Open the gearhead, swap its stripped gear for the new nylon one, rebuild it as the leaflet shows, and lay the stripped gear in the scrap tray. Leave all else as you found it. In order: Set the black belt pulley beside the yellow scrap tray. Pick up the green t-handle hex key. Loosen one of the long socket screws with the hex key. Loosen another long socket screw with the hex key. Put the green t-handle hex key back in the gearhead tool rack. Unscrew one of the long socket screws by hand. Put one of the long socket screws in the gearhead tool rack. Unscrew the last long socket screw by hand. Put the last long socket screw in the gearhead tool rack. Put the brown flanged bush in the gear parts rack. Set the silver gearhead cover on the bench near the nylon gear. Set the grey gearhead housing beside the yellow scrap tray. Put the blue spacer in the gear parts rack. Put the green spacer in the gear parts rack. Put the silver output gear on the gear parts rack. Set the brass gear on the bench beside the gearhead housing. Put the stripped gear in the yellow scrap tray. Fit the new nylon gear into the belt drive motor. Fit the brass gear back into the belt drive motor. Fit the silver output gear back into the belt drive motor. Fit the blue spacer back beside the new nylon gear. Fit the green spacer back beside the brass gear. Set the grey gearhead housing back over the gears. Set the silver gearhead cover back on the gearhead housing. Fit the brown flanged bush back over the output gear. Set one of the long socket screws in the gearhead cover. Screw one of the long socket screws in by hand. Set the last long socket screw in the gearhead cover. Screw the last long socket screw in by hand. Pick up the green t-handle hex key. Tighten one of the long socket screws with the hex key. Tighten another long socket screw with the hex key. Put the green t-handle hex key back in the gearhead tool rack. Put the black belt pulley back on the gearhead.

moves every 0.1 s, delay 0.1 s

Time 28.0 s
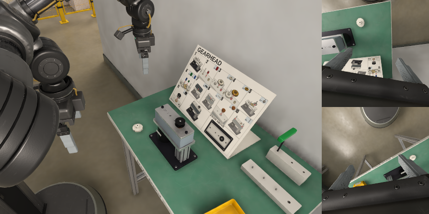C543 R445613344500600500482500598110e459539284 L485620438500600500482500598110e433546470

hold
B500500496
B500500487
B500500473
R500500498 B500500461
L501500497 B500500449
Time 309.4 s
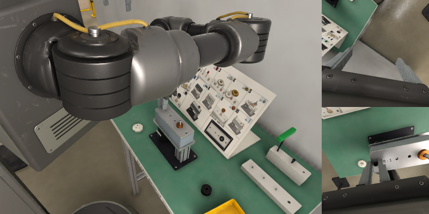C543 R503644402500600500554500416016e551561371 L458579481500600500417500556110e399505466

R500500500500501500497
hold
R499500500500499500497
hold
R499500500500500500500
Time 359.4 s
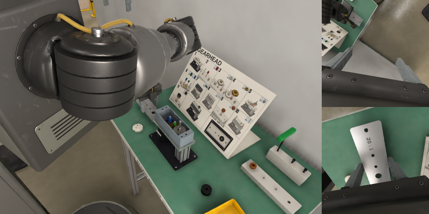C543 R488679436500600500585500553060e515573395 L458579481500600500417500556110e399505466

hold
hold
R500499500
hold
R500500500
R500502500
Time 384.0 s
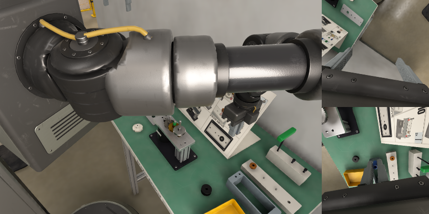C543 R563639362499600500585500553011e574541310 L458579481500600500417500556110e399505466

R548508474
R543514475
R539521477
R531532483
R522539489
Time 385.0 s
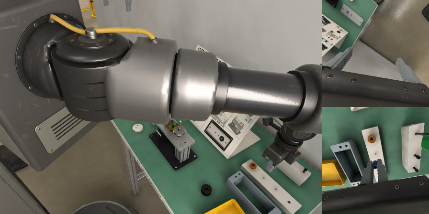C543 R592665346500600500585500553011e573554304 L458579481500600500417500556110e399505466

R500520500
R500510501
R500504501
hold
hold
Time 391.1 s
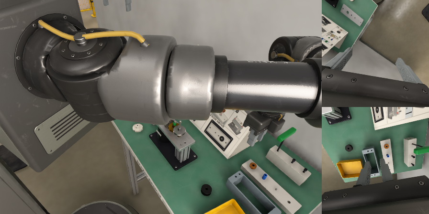C543 R570634353501600501585499553024e572541296 L458579481500600500417500556110e399505466

R450499527
R449500527
R449499528e498496552
R450498527
R450498528
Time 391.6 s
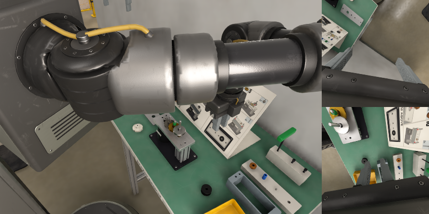C543 R545633367500600500585500552024e573540317 L458579481500600500417500556110e399505466

R449499528
R450500527
R452501526e480499559
R459503522e478496552
R467505518e479493543
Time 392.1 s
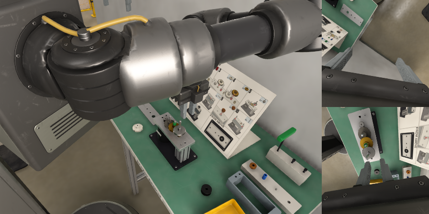C543 R521633381500600500585500552024e567540346 L458579481500600500417500556110e399505466

R478514510e484501530
R487520505e490512518
R495524501
R500520500500500500500
R502513500
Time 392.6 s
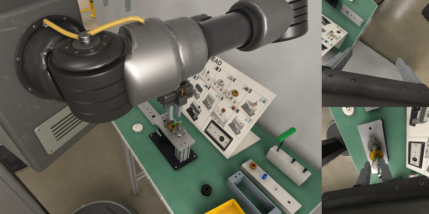C543 R513641385500600500585500552024e560543360 L458579481500600500417500556110e399505466

R500508499
R500505500
R500504500
R500503500
hold
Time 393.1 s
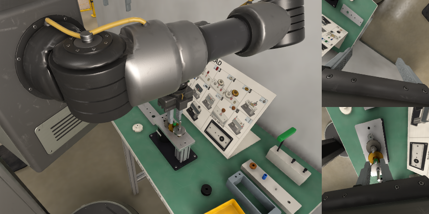C543 R513645385500600500585500552024e560547360 L458579481500600500417500556110e399505466

hold
hold
hold
R500502499
R501505499
R501507499
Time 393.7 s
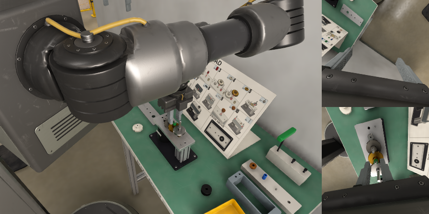C543 R513646384500600500585500552024e560547360 L458579481500600500417500556110e399505466

R501508500
R501508500
R501507500
hold
R500501499
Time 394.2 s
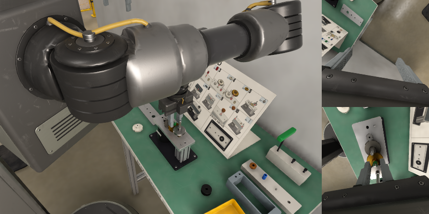C543 R514649384500600500585500552024e561550360 L458579481500600500417500556110e399505466

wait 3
R500500500500500500494
hold
hold
R500500500500500500494
hold
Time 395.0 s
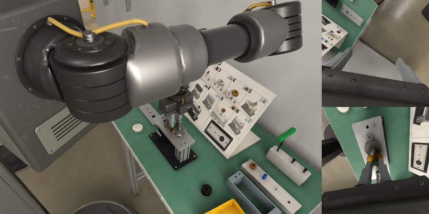C543 R514649384500600500585500552018e561550360 L458579481500600500417500556110e399505466

R500500500500500500496
hold
R500500500500500500497
R500500500500500500497
R500500500500500500497
R500500500500500500497
R500500500500500500504
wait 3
R500495500
R500490500
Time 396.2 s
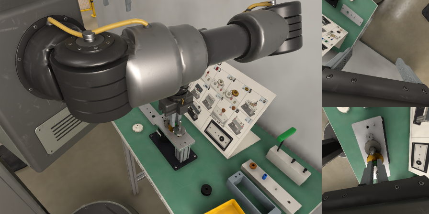C543 R514649384500600500585500552011e561551360 L458579481500600500417500556110e399505466

R500485500
R500483501
R500479501
R501475500
R503472499
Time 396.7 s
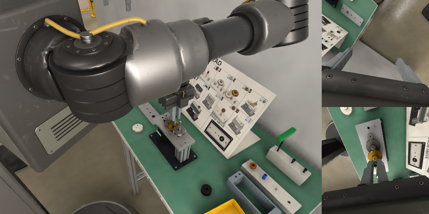C543 R514641385500600500585500552011e561545359 L458579481500600500417500556110e399505466

R507473497
R515482492e508482482
R524492486
R534500481
R542504476
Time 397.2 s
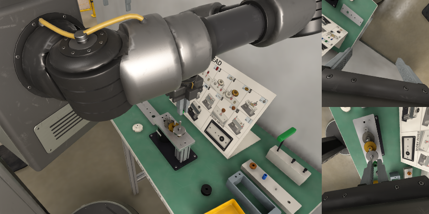C543 R521632381500600500585500553011e564536352 L458579481500600500417500556110e399505466

R547506473
R548507472
R549507471e511504444
R548507471e507503447
R548507472e504504450
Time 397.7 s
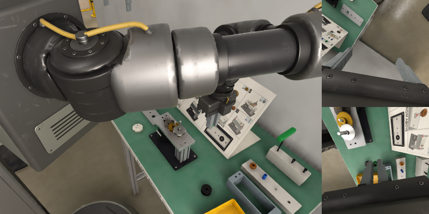C543 R545635367500600500585501552011e573538324 L458579481500600500417500556110e399505466

R548507473e501505455
R549506473
R548506473
R548506472
R548506471
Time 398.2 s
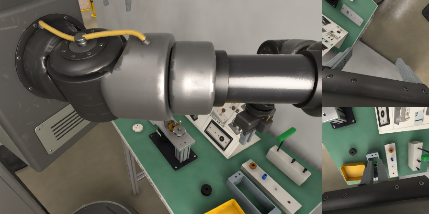C543 R569638353500600500585501552011e573541302 L458579481500600500417500556110e399505466

R547506472
R547507473
R543512475
R537520478
R529531483
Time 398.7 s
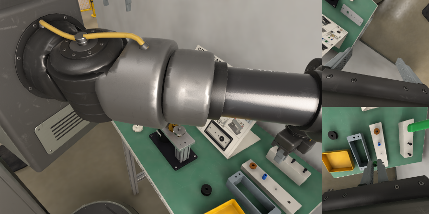C543 R591643339499600500585501552011e571544291 L458579481500600500417500556110e399505466

R519539489
R510542494
R503540499
R500538500
R499535501
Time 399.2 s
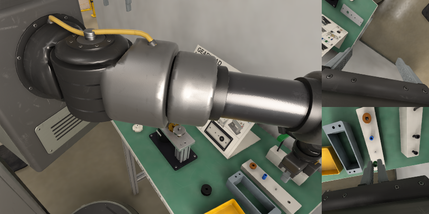C543 R598662335500600499585501552011e572551296 L458579481500600500417500556110e399505466

R499527500
R499518500
R499511500
R500507500
R500506500
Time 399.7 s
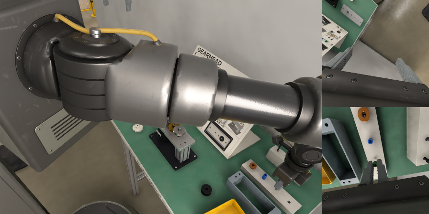C543 R598673335500600500585500552011e572558301 L458579481500600500417500556110e399505466

R500505501
hold
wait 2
R499500500
R499501500
R499503501
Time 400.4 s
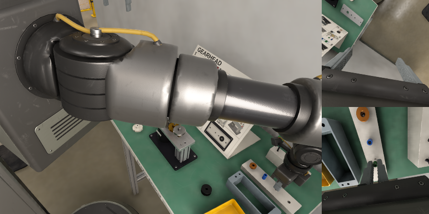C543 R598675335500600500585500552011e572559302 L458579481500600500417500556110e399505466

R499504501
R499504501
R500503501
R500503501
R500503500
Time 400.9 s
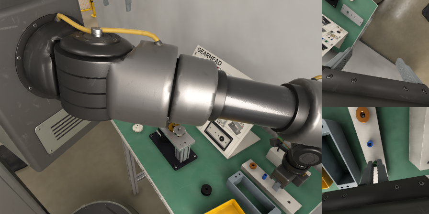C543 R598676336500600500585500552011e572561303 L458579481500600500417500556110e399505466

R500503500
R500503500
R499503500
R499503500
hold
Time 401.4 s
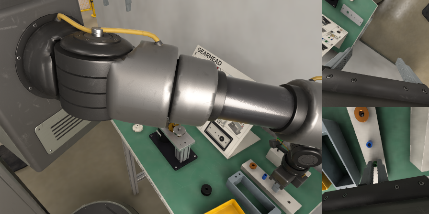C543 R598678336500600500585500552011e572562304 L458579481500600500417500556110e399505466

R499502501
R500503501
R500500500
hold
hold
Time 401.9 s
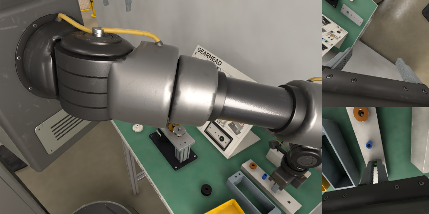C543 R598679336500600500585500552011e572562304 L458579481500600500417500556110e399505466

hold
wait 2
R500499501500500500514
R500499501500500500513
hold
hold
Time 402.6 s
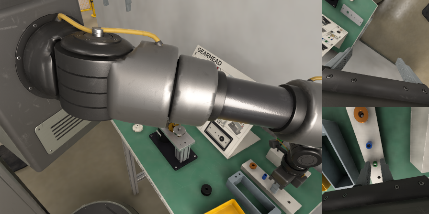C543 R598678336500600500585500552024e572562304 L458579481500600500417500556110e399505466

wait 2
R499494500
R499486500
R499474500
R498465500
R492457500
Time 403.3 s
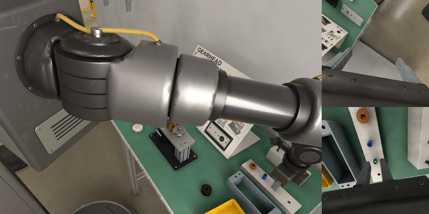C543 R598673336500600500585500552024e572559302 L458579481500600500417500556110e399505466

R486452500
R483449501
R482448502
R478451504
R472456507
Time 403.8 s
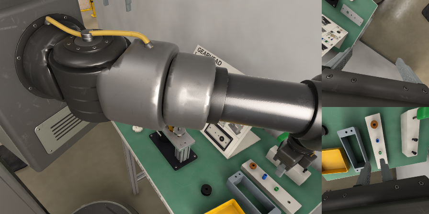C543 R592650337501600500585499552024e571548289 L458579481500600500417500556110e399505466

R466464513
R461471519e501488506
R456482524
R454491527
R453496529
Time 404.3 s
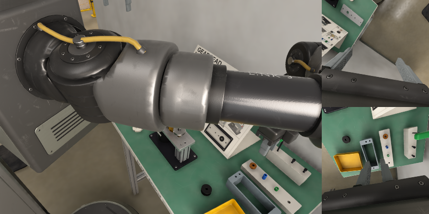C543 R575633344501600500585499552024e570542288 L458579481500600500417500556110e399505466

R452498530
R450500529
R450500529e503495550
R449500529e501494554
R449500529e497495559
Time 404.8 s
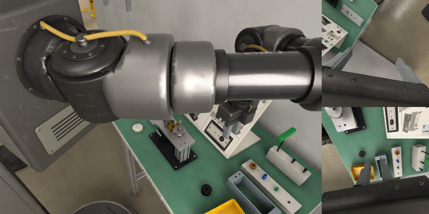C543 R551632358501600499585500552024e573540308 L458579481500600500417500556110e399505466

R451500528
R452499527
R455499525
R461500522e484494552
R470505517e484492543
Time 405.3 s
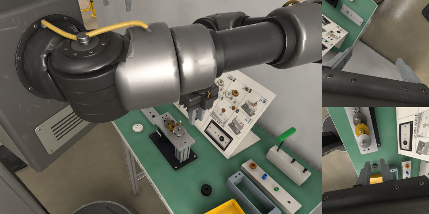C543 R527632372500600499585500552024e570539338 L458579481500600500417500556110e399505466

R478511512e487499532
R488518506e492511519
R495521502
R499518500
R500512500
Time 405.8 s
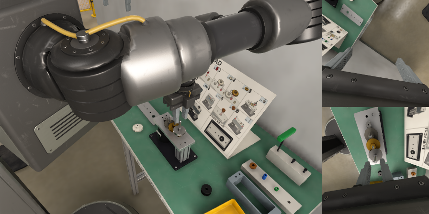C543 R517638378500600499585500552024e564541352 L458579481500600500417500556110e399505466

R500507499
R500504500
R500502500
R500501500
hold
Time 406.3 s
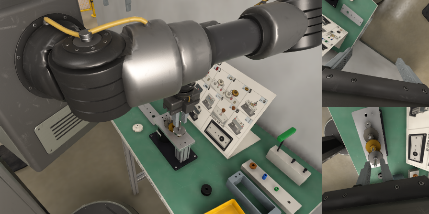C543 R518642378500600500585500552024e565544352 L458579481500600500417500556110e399505466

hold
hold
R499502500
R499505500
R500508500
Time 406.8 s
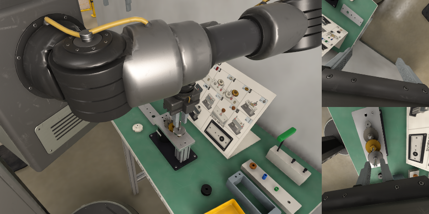C543 R518642378500600500585500552024e565545353 L458579481500600500417500556110e399505466

R501508499
R501508499500499500500
R501507500
R500504500
hold
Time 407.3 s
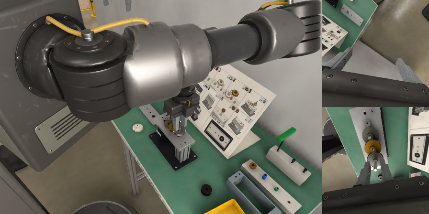C543 R518646378500600499585500553024e565548353 L458579481500600500417500556110e399505466

hold
hold
R500500500501500500476
hold
R500500500500500500500
hold
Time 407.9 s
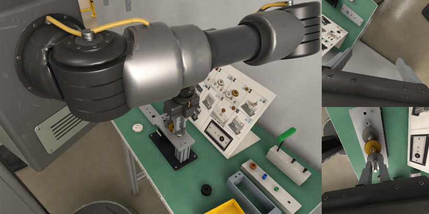C543 R518646378500600500585500553010e565548352 L458579481500600500417500556110e399505466

hold
hold
R500498500
R500496500
R500494500
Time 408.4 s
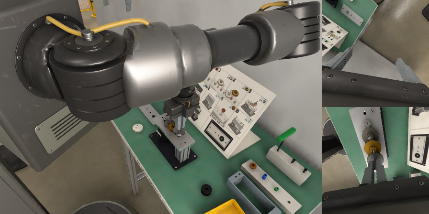C543 R518646378500600500585500553007e565548352 L458579481500600500417500556110e399505466

R500494500
R500493500
R499493500
R499493500
R500493499
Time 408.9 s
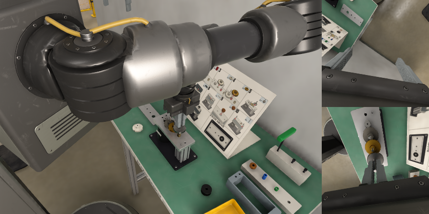C543 R518643378500600500585500553007e565546352 L458579481500600500417500556110e399505466

R500493499
R500493500
R500493500
R500493500
R499493500
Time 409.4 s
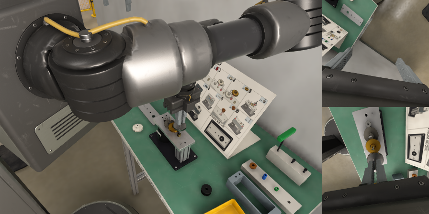C543 R518640378500600500585500553007e565543352 L458579481500600500417500556110e399505466

R499494500
R499494500
R500494500
R500495500
R500497500
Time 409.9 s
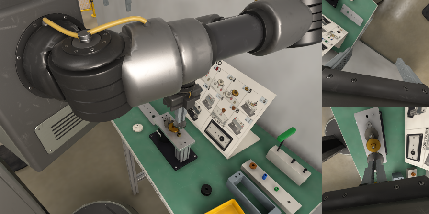C543 R518637378500600500585500553007e565541352 L458579481500600500417500556110e399505466

hold
hold
R504497496
R508494492
R514492489
R517492487e509491476
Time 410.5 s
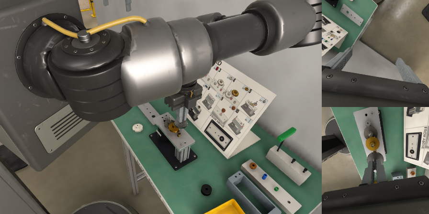C543 R519636377500600500585500553007e566540349 L458579481500600500417500556110e399505466

R519494486e509493473
R522497486e509496471
R530499483e511500460
R538500479e512501449
R543502473e510503442
